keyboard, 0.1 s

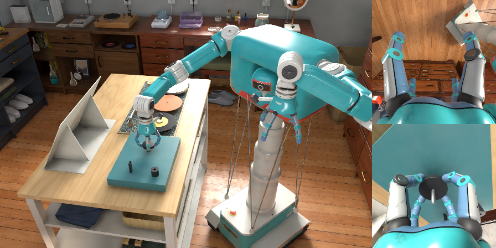R -194 946 1174, 0 100 0, 8 0 -100, 49, tips 0 -32 123, 30 0 123, 0 30 122, -32 0 122. L 277 631 845, 0 100 0, -60 0 80, 126, tips 0 73 123, 73 0 123, 0 -73 123, -73 0 123. Base. Camera 1026, -2 58 81, 100 3 0

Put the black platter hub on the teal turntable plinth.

R> x15
